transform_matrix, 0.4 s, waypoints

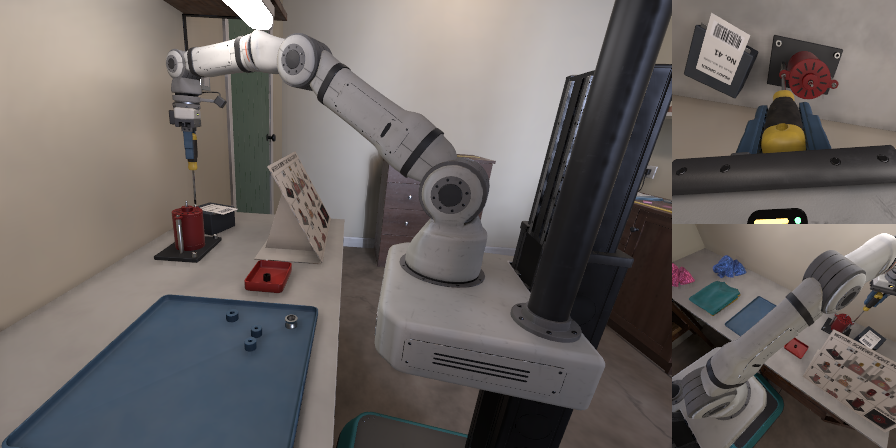R 749 -174 1052, 1 0 -100, -44 90 0, 31. Base. Camera 156 613 1164, 19 -93 -31, -97 -22 6
matrix: -0.897 -0.442 0.010 0.749 -0.442 0.897 0.004 -0.174 -0.011 -0.001 -1.000 1.052; gripper: 0.031
base: 0.000 0.000 0.000

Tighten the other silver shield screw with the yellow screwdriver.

matrix: -0.897 -0.442 0.011 0.749 -0.442 0.897 0.003 -0.174 -0.012 -0.002 -1.000 1.054; gripper: 0.022
